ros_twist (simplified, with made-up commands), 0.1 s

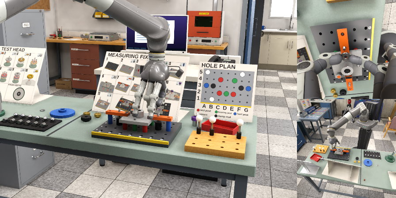R 713 -27 90, -2 -1 -100, -92 -38 2, 16, tips 0 -23 158, 30 100 173, 0 17 160, -30 100 173. Base. Camera -61 -912 440, 62 74 -26, 77 -64 1

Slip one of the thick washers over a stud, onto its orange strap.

twist: {linear: {x: 0.008, y: -0.013, z: -0.040}, angular: {x: 0.00, y: 0.00, z: -0.03}}
gripper: {position: 0.001}
thumb: {thumb_x: 0.000, thumb_y: 0.000, thumb_z: 0.000}
index: {index_x: 0.000, index_y: 0.000, index_z: 0.000}
middle: {middle_x: 0.000, middle_y: 0.000, middle_z: 0.000}
ring: {ring_x: 0.000, ring_y: 0.000, ring_z: 0.000}
cmd_vel: {linear: {x: 0.000, y: 0.000}, angular: {z: 0.00}}
